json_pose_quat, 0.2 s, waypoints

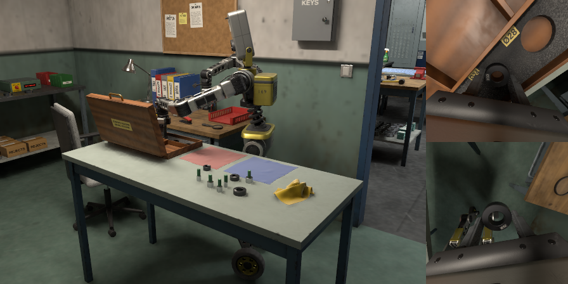R 363 -207 152, 0 0 -100, 17 -99 0, 59. L 517 152 31, 0 0 -100, 16 -99 0, 48. Base. Camera -443 2121 680, 30 -91 -30, -95 -31 -1
{"right": {"position": [0.363, -0.207, 0.152], "rotation": [0.002, 0.996, 0.085, 0.000], "gripper": 0.059}, "left": {"position": [0.517, 0.152, 0.031], "rotation": [0.001, 0.997, 0.082, -0.001], "gripper": 0.048}, "base": [0.000, 0.000, 0.000]}

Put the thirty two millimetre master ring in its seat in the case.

{"right": {"position": [0.362, -0.207, 0.153], "gripper": 0.049}, "left": {"position": [0.517, 0.153, 0.031], "rotation": [0.001, 0.996, 0.086, -0.001], "gripper": 0.063}}
